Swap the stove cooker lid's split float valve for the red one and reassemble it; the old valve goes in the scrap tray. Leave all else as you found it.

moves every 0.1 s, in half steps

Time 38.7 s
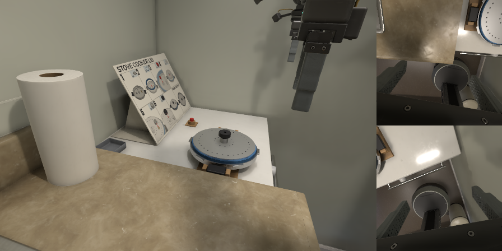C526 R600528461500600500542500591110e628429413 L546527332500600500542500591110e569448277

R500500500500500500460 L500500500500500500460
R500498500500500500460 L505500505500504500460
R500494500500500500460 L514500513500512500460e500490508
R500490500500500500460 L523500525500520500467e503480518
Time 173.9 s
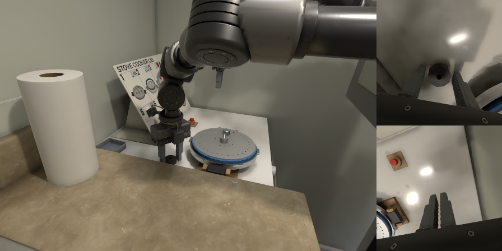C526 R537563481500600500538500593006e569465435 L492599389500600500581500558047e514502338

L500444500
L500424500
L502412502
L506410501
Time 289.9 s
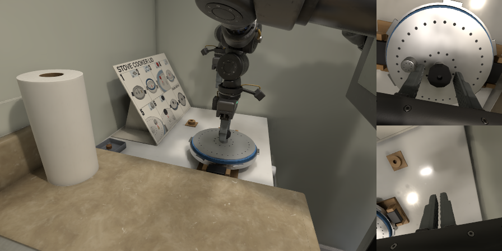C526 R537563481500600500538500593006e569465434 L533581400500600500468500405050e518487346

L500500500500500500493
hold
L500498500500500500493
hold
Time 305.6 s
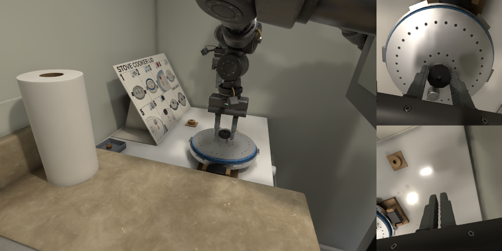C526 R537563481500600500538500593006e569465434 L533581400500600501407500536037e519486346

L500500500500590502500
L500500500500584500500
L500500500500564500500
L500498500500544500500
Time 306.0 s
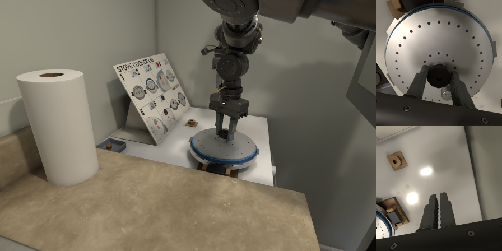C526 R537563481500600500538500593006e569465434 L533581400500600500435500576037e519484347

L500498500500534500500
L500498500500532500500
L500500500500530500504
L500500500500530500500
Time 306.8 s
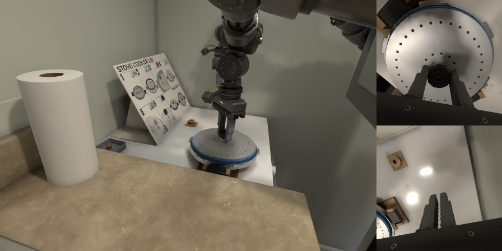C526 R537563481500600500538500593006e569465434 L533581400500600500462500592036e520482348

hold
hold
hold
L500500500500500500521
hold
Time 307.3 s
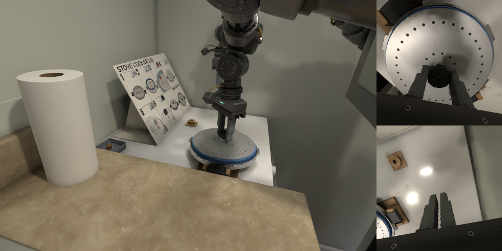C526 R537563481500600500538500593006e569465434 L533581400500600500457500590036e520483348

hold
hold
hold
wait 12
L500500500500492500500
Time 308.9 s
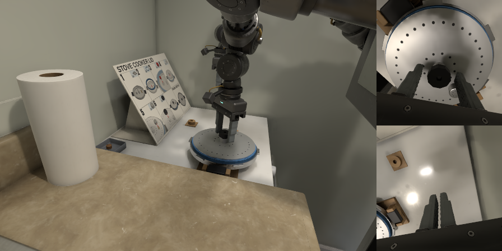C526 R537563481500600500538500593006e569465434 L533581400500600500457500590057e520483348

L500500500500470500500
L500500500500446500500
L502500500500434500500
L502500500500432500500
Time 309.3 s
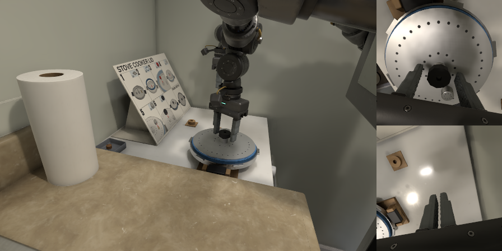C526 R537563481500600500538500593006e569465434 L533581400500600500428500570057e519484347

L502500500500432500500
L500498500500432500500
L500500500500430500500
L500500500500432500500
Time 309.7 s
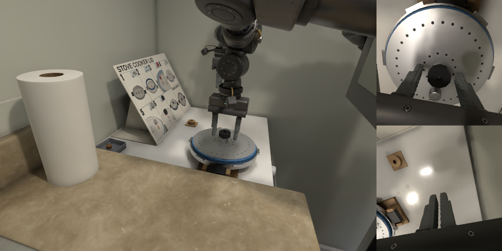C526 R537563481500600500538500593006e569465434 L533581400500600500404500529057e518487346

L500500500500440500500
L500500498500464500500
L500500500500486500500
L500500500500498500500
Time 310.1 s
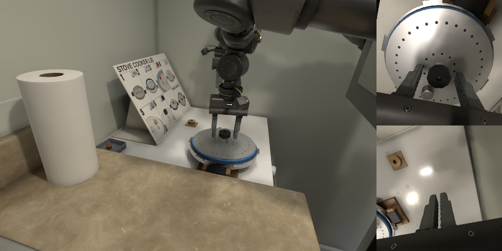C526 R537563481500600500538500593006e569465434 L533581400500600501400500508057e518489346

hold
L502500500
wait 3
L500500500500500500493
hold
hold
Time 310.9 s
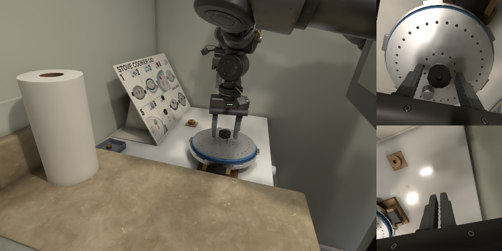C526 R537563481500600500538500593006e569465434 L533581400500600500400500508050e518489346

L500498500500500500493
hold
L500500500500500500493
hold
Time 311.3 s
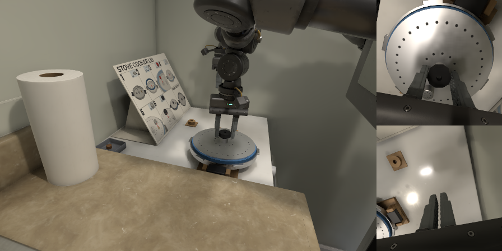C526 R537563481500600500538500593006e569465434 L533581400500600500400500508037e518489346

L500500500500500500493
hold
L500500500500500500493
L500500500500500500504
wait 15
L500500500500502500500
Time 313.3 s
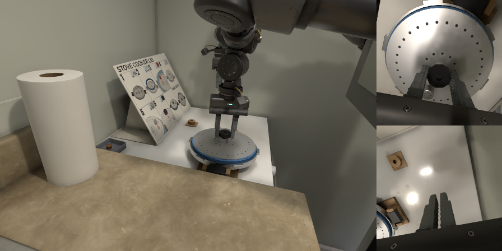C526 R537563481500600500538500593006e569465434 L533581400500600500400500508037e518489346

L500500500500510500500
L500500500500520500500
L500500500500524500500
L500500500500520500500
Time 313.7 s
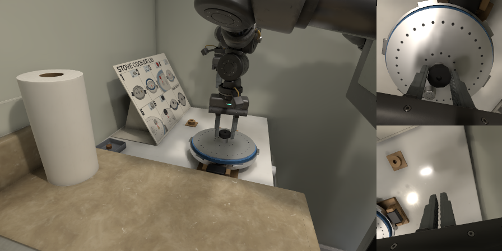C526 R537563481500600500538500593006e569465434 L533581400500600500402500518038e518488346

L500500500500514500500
L500500500500512500500
L500500498500510500500
L500500498500510500500
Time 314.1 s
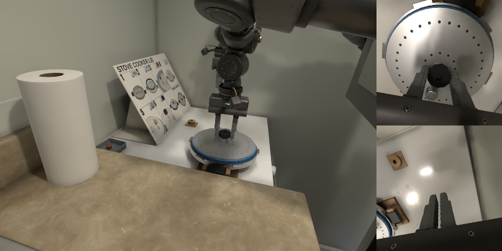C526 R537563481500600500538500593006e569465434 L533581400500600501403500524037e518488346

L500500498500510500500
L500500500500510500500
L500500500500510500500
L500500500500498500500
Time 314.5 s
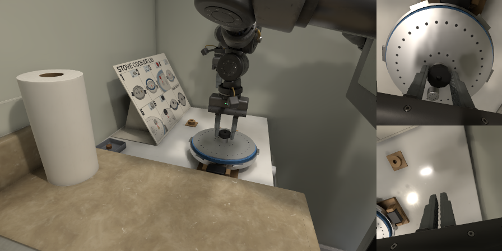C526 R537563481500600500538500593006e569465434 L533581400500600501404500529037e518488346

hold
hold
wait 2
L500500500500500500520
hold
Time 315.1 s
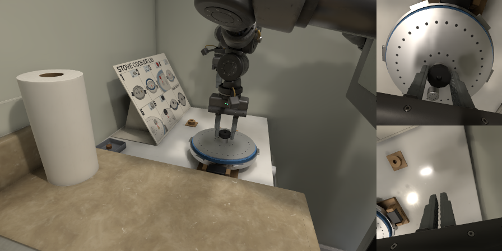C526 R537563481500600500538500593006e569465434 L533581400500600501404500528037e518488346

hold
hold
hold
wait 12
L500500500500494500500
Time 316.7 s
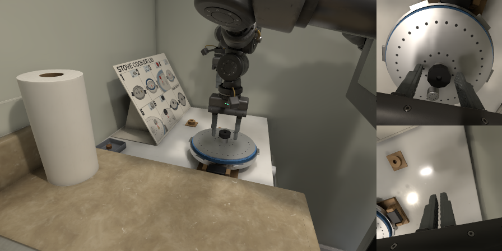C526 R537563481500600500538500593006e569465434 L533581400500600501404500528057e518488346

L500500500500474500500
L500500500500452500500
L502500500500442500500
L502500500500440500500
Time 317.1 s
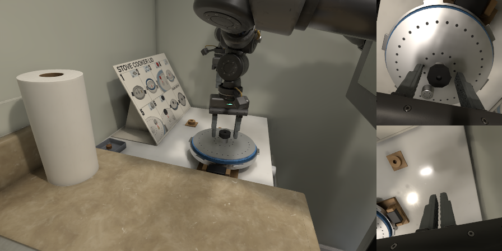C526 R537563481500600500538500593006e569465434 L533581400500600501400500502057e518490345

L500500500500440500500
L500498500500440500500
L500500500500440500500
L500500500500442500500
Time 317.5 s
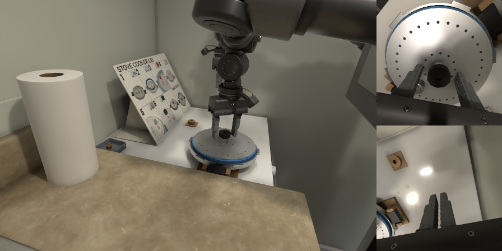C526 R537563481500600500538500593006e569465434 L533581400500600501407500462057e517492345

L500500500500440500500
L502500500500440500500
L502500500500440500500
L502500502500448500500
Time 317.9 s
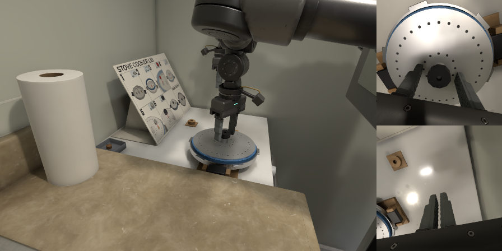C526 R537563481500600500538500593006e569465434 L533581400500600501430501429057e517494344

L500500500500468500500
L500500500500488500500
hold
hold
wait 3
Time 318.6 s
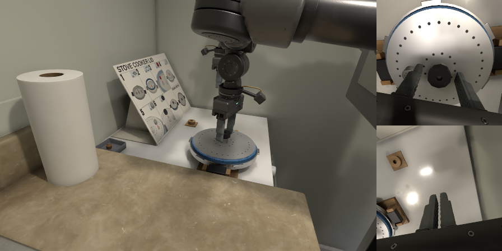C526 R537563481500600500538500593006e569465434 L533581400500600501441501419057e516495344

L500500500500500500460
L500500500500500500460
L500500500500500500460
L500500500500500500460
L500500500500500500461
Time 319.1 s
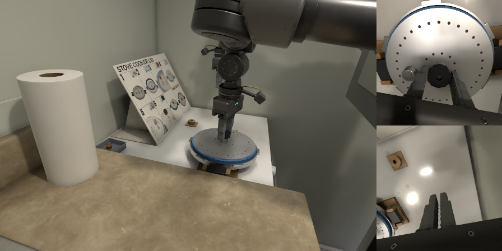C526 R537563481500600500538500593006e569465434 L533581400500600501441501419037e516495344

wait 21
L500500500500502500500
L500500500500510500500
L500500500500520500500
L500500500500524500500
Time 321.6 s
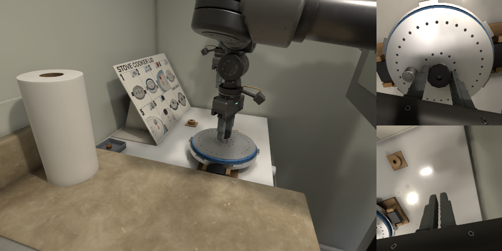C526 R537563481500600500538500593006e569465434 L533581400500600501435501424037e517495345

L500500500500520500500
L500500500500514500500
L500500500500510500500
L500500500500508500500
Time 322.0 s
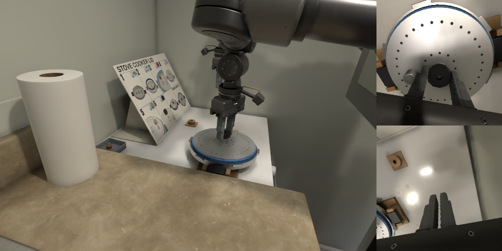C526 R537563481500600500538500593006e569465434 L533581400500600501429501430036e517494345

L500500500500508500500
L502500500500510500500
L502500500500512500500
L500500500500498500500
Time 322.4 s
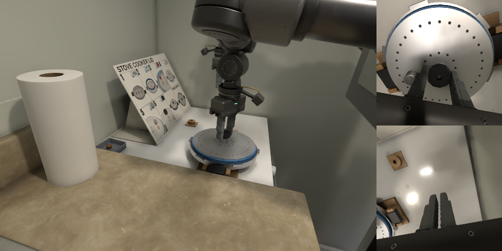C526 R537563481500600500538500593006e569465434 L533581400500600501426500433035e517494345

hold
hold
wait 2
L500500500500496500521
hold
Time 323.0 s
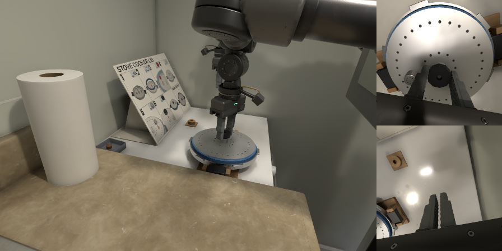C526 R537563481500600500538500593006e569465434 L533581400500600501427500431036e517494345

L500500500500498500500
hold
hold
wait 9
L500478500500500500524e504472499
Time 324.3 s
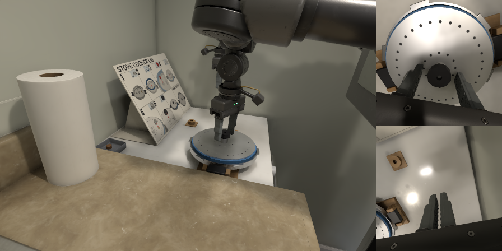C526 R537563481500600500538500593006e569465434 L533581400500600501428500431056e517494345

L500454500e510440498
L500426498e517402494
L499414488e525386484
L492416465
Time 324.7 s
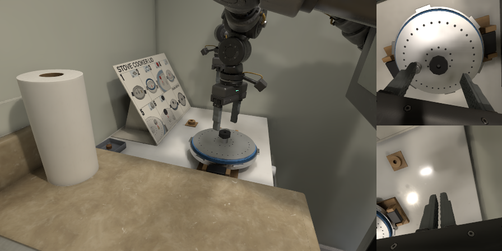C526 R537563481500600500538500593006e569465434 L533569400500600501428500431080e520478344

L484432438
L477448417e495456411
L475460407
L477464407
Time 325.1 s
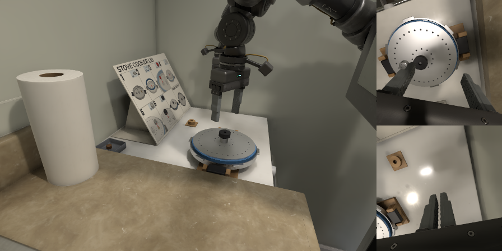C526 R537563481500600500538500593006e569465434 L529558385500600501428501431080e520468328

L480464408
L478464409e516460404
L476466409
L475466407e524468406
